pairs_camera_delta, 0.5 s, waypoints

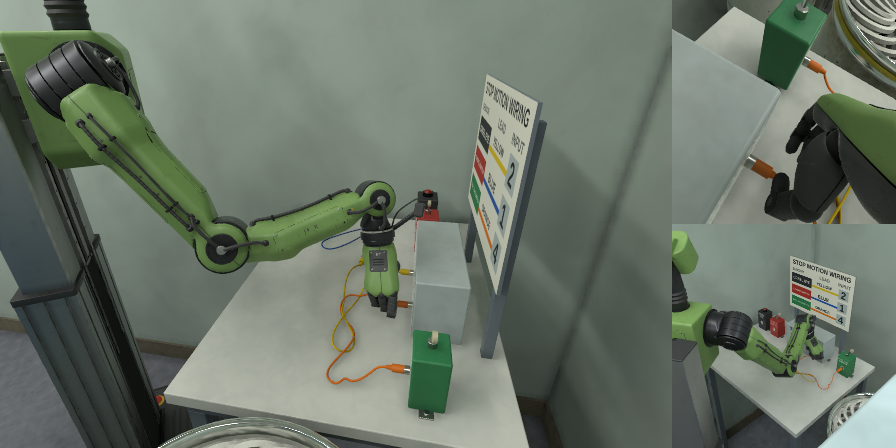R 120 158 755, 25 67 70, -15 74 -66, 14, tips 18 26 106, 17 68 107, 7 44 74, -10 40 66. Base. Camera 1406, -2 -89 -45

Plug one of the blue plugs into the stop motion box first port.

position x=-21 y=-15 z=-11 rotation rx=-1.2 ry=-0.1 rz=+0.2 grip=+1 thumb thumb_x=+0 thumb_y=+0 thumb_z=+0 index index_x=+0 index_y=+0 index_z=+0 middle middle_x=+0 middle_y=+0 middle_z=+0 ring ring_x=+0 ring_y=+0 ring_z=+0 | base forward=+0 left=+0 turn_left=+0.0
